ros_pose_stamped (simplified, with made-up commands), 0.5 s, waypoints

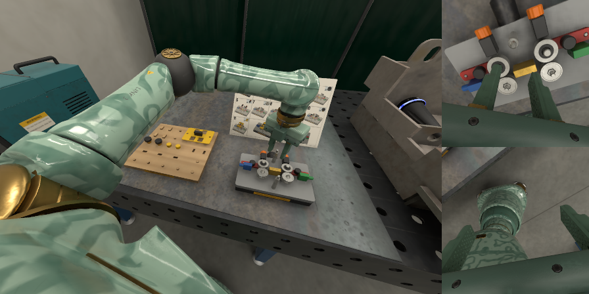R 334 -195 333, 0 0 -100, 0 -100 0, 110. L 536 90 140, 1 -1 -100, -21 -98 1, 36. Base. Head 35 44. Camera 146 47 494, 59 41 -70, 57 -82 0
right_pose: {position: {x: 0.3345, y: -0.1953, z: 0.3326}, orientation: {x: -1.000, y: 0.000, z: 0.001, w: 0.001}}
right_gripper: {position: 0.1100}
left_pose: {position: {x: 0.5359, y: 0.0899, z: 0.1404}, orientation: {x: 0.994, y: -0.107, z: 0.005, w: 0.004}}
left_gripper: {position: 0.0359}
base: {forward: 0.0000, left: 0.0000, turn_left: 0.000}
head: {pan: 0.611, tilt: 0.769}

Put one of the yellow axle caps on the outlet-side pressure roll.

right_pose: {position: {x: 0.3345, y: -0.1947, z: 0.3327}, orientation: {x: -1.000, y: 0.000, z: 0.000, w: 0.000}}
left_pose: {position: {x: 0.4845, y: 0.2721, z: 0.1118}, orientation: {x: 1.000, y: 0.014, z: 0.001, w: 0.003}}
